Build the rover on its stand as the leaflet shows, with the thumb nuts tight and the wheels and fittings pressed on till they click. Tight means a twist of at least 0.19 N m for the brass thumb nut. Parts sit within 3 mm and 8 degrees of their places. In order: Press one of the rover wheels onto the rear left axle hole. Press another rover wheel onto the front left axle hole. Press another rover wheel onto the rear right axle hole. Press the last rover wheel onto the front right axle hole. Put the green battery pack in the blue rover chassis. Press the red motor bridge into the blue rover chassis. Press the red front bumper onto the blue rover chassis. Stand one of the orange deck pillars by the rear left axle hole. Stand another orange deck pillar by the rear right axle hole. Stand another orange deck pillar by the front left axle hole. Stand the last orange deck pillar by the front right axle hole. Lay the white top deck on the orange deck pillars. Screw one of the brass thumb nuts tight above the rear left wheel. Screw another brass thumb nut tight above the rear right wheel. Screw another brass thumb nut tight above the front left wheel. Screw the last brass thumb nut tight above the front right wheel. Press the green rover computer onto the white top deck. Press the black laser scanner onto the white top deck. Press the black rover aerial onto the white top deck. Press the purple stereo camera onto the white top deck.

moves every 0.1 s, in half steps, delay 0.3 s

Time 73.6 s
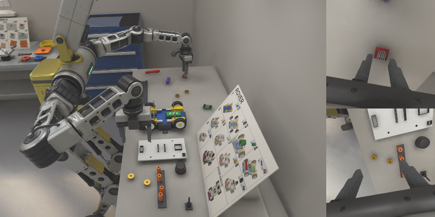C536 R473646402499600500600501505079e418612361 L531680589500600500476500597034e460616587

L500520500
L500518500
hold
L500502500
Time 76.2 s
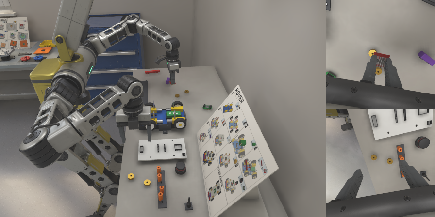C536 R473646402500600500600500505079e418612361 L508666532501600500486500599017e459598582

L460478403498506501500e516476438
L460478403500506500500e517480435
L460480403500506500500e516484431
L460486403498506501500e513488427
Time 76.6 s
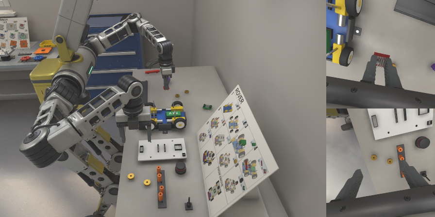C536 R473647402499600500600501505079e418612361 L499661511500600500490500599017e463593570

L459498405498506501500e511494424
L463514409
L474546436499504498500
L486572467
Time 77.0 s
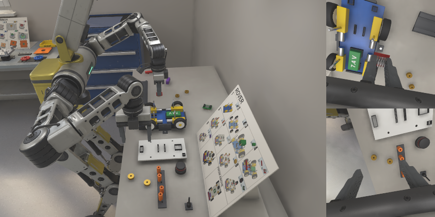C536 R473647402499600500600501505079e418612361 L490657489500600500494500600017e466590554

L496574488
L500558497e510526490
L500532500e503510495
hold
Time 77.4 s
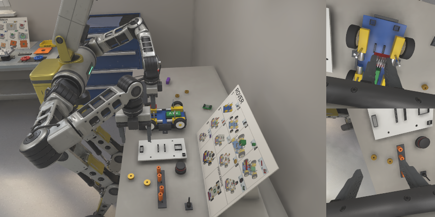C536 R473646402499600500600501505079e418612361 L485668477500600500496500600017e469596545

hold
hold
hold
hold
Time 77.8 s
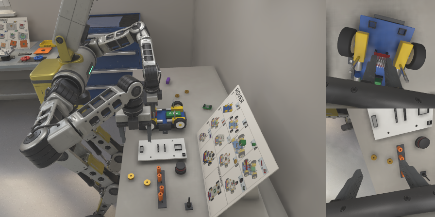C536 R473646402500600500600501505079e418612361 L485674477501600500496500600017e470598544

L500500500
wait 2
L500504500
L502510499501498502500
L502518499
L500522500
L497526500
L498530501
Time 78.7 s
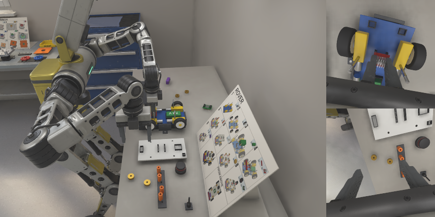C536 R473646402500600500600500505079e418612361 L485676477500600500496500600017e470599543

hold
hold
hold
hold
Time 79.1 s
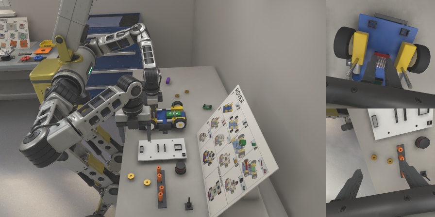C536 R473646402500600500600500505079e418612361 L485677477501600500495500600017e470600543

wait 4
L500502500
L498504501501500502511
hold
hold
hold
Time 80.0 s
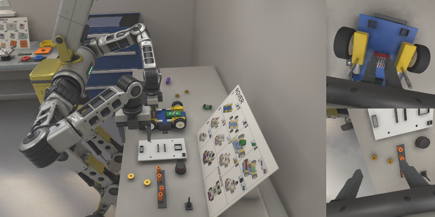C536 R473647402500600500600500505079e418612361 L485677477500600500495500600017e470600543

L499498498
L499472498
L500442500
L501420507
L499416518e483456524
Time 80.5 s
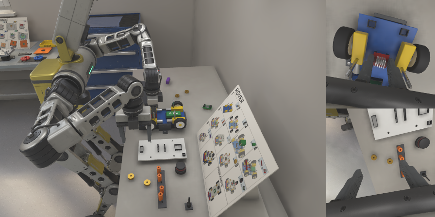C536 R474646402500600500600500505079e418612361 L485677477500600501495499600028e470599543

L498448551500498500500e483466552
L497484585500496500506e484484582
L495500602e482496595
L495504602500498500500e476500594
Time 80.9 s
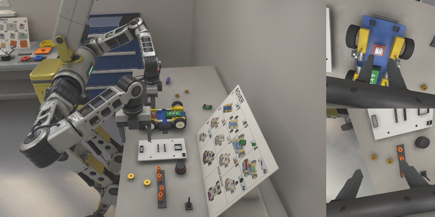C536 R473646401500600500600500505079e418612361 L485660480500600500495500600028e467591551

L495512602501496502500e472506590
L497518601501496502500e468512588
L497520601e461516586
L495518599500496500500e456518582
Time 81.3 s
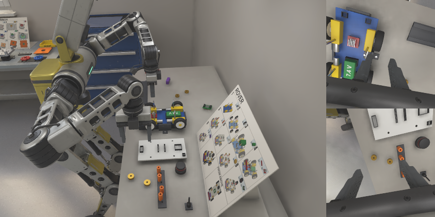C536 R473646402500600500600500505079e418612361 L484660502500600500493500600034e461591572

L495518599e451520579
L494520600501498502500e447522574
L494520600503496500500
L497518601
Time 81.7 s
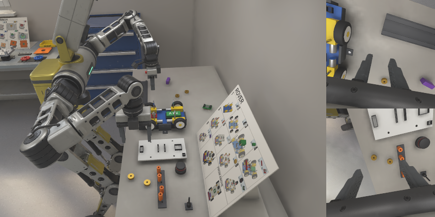C536 R473646402500600500600500505079e418612361 L482664524500600500490501599034e451595591

L495518599500498500500
L495520599501496502500
L495520599501496502500
L497518601e437530536
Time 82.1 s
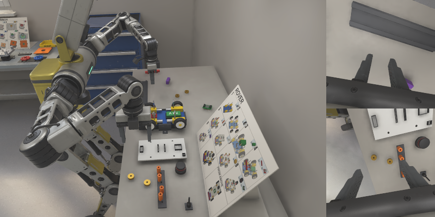C536 R473646402500600500600500505079e418612361 L481668547500600500488500599034e437602606

L495520602500496500500e439528529
L495518599502496499500e442528524
L495518599
L495518599500496500500
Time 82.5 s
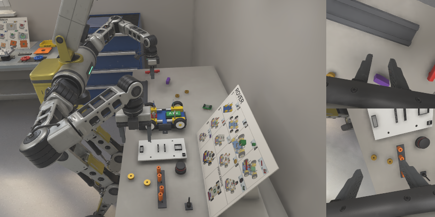C536 R473647402499600500600501505079e418612361 L480673569499600500486500599034e422609614

L495520599
L496518596503496500500
L497516582
L498512561
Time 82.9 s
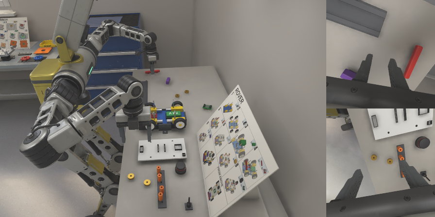C536 R473646402500600500600501505079e418612361 L479677592500600499483501598034e411616618

L499506534
hold
hold
hold
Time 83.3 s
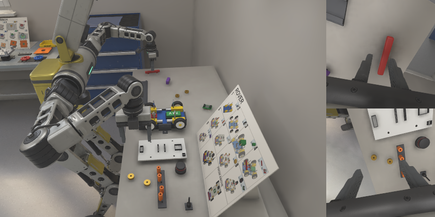C536 R473646402500600500600500505079e418612361 L478680608499600500481500598034e407618619

hold
hold
hold
hold
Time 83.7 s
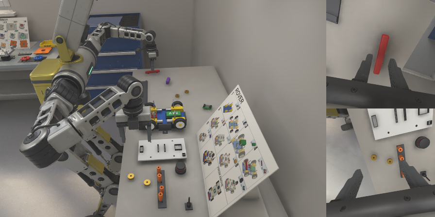C536 R473646402500600500600500505079e418612361 L478680608500600501481499598034e407618619

L500510500499498498500
L501522502
L501524502
L502520499
L500520500
L500518500
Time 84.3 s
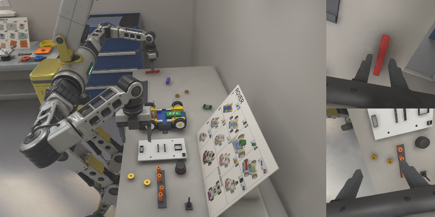C536 R473646402500600500600500505079e418612361 L478683608500600500481500598034e407619618

L500512500
hold
hold
L500500500500500500466
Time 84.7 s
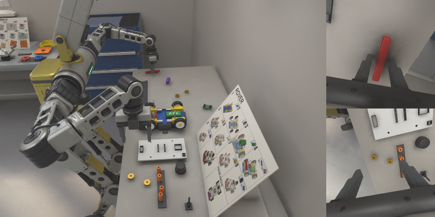C536 R473646402500600500600500505079e418612361 L478687608500600500481500598034e408619618

hold
hold
hold
hold
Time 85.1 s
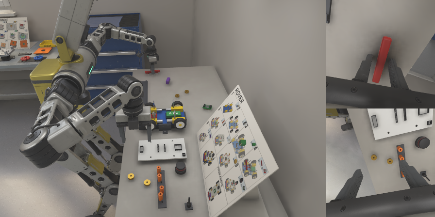C536 R473646402500600500600501505079e418612361 L478688608500600500481500598015e408619618

hold
L500468500
L498438494498502501500
L497436464498514501500
L496450434500526500500
L493468413500532500500
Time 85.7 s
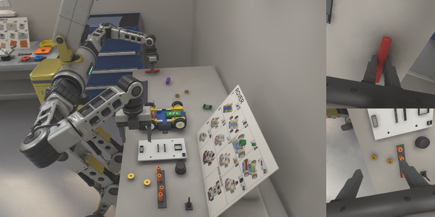C536 R474646402499600500600501505079e418612361 L478685608500600500481500598015e408619618

L493482400500536500500
L492488395500540500500
L492488395498540501500e541472490
L491490397498538501500
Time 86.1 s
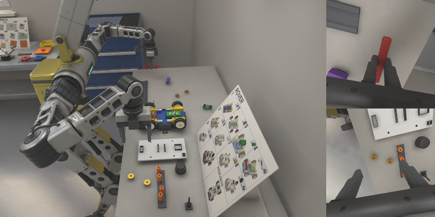C536 R473646402499600500600501505079e418612361 L477673593500600500501500600015e410616618

L491488397500538500500
L492490395497540500500
L492490395497540500500
L492488395498538501500e573462456
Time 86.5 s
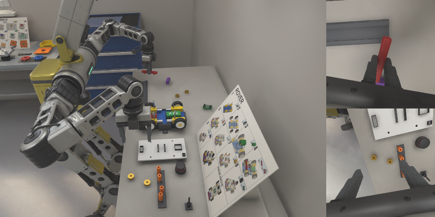C536 R473647402499600500600501505079e418612361 L475671569500600500531500595015e422610614

L492488395500538500500e575458447
L494488397499538498500
L491488397497538500500
L492488395498538501500
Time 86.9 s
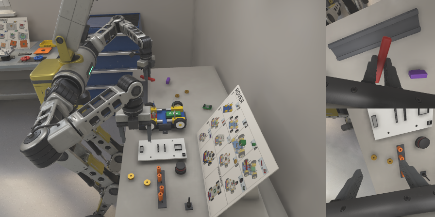C536 R473646402500600500600500505079e418612361 L474668546500600500558500581015e438602605

L492490395500540500500e565478419
R500500500 L494490397499540498500e557480415
L494492397497538500500e551484410
L492496395498538501500
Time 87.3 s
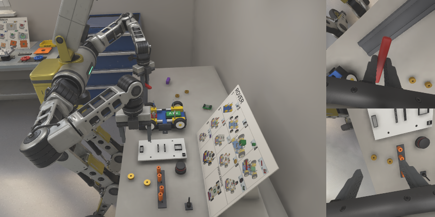C536 R473646402499600500600501505079e418612361 L472666522500600500580500560015e454597588

L492498395500538500500
L494500397499538498500
L492502401499538498500
L493514415499532498500e517510416
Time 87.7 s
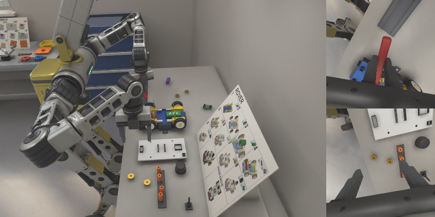C536 R473646402500600500600500505079e418612361 L470664499499600500594501534015e465595567

L497532436499524498500e512516436
L499544464497514500500e509524464
L500548490
L500530500500500500500
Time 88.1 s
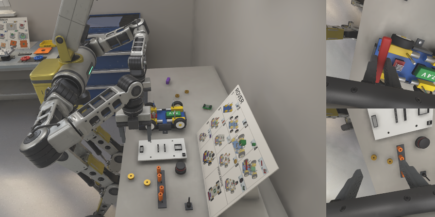C536 R473646402500600500600500505079e418612361 L469667479500600500600500508015e470598548

hold
hold
L501500502
hold
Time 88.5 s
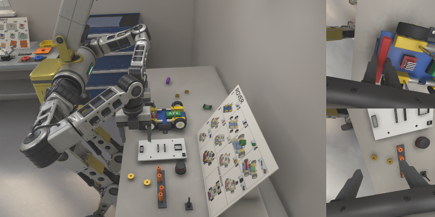C536 R473646402499600500600501505079e418612361 L468674476500600499600500504015e471601546

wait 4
L502504499
L504510499
L504516499500498500500
L502522499
L500528500
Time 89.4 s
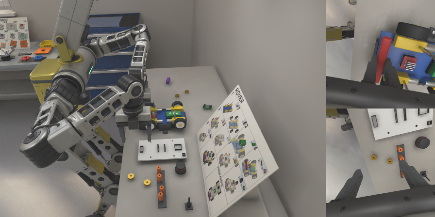C536 R473646402500600500600500505079e418612361 L469675476500600500600500504015e471602546

L500532500
L500528500500500500500
L500518500
hold
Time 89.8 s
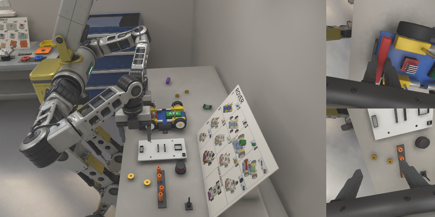C536 R473646402500600500600500505079e418612361 L469678476500600500600500505015e471604545

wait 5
L500500500
L500500500500500500511
hold
hold
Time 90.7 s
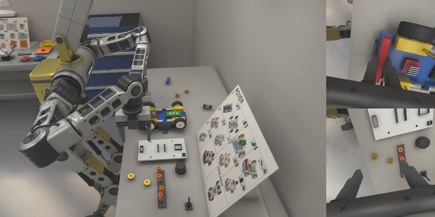C536 R473646402500600500600500505079e418612361 L469679476500600500600500505015e471604545

hold
L500496500
L498478501
L500454500
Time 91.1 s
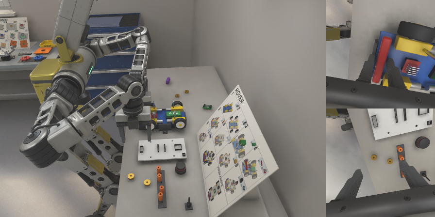C536 R473646402500600500600500505079e418612361 L469679475500600499600500505026e471604545

L500434500
L501424502
L500432500e488464504
L500450500
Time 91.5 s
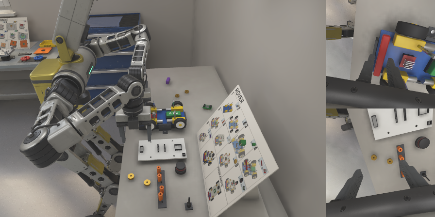C536 R473646402500600500600500505079e418612361 L469670476500600499600500505026e470600547

L500474500
hold
hold
hold
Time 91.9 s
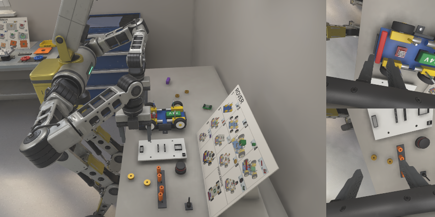C536 R473646402500600500600500505079e418612361 L469658476500600500600500505026e468594548

B504500495
B516500481
B528499466
B533499459
R500502497 B528499466
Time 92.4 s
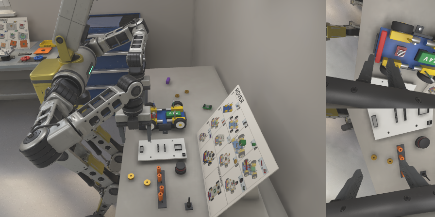C536 R473646401500600500600500503079e418612360 L470658475501600499600500503026e472594546

L497498500 B514500483
R497498503 B502500488
B498500476
B498500458
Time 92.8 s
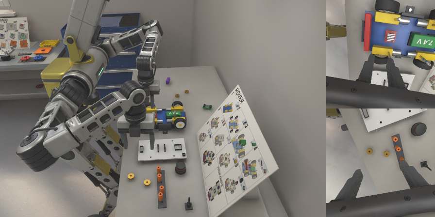C536 R477647391499600500600501493079e416612358 L482658466500600500600500493026e489594537

R500502497 B499500447
B500500445
B501500452
B501500467
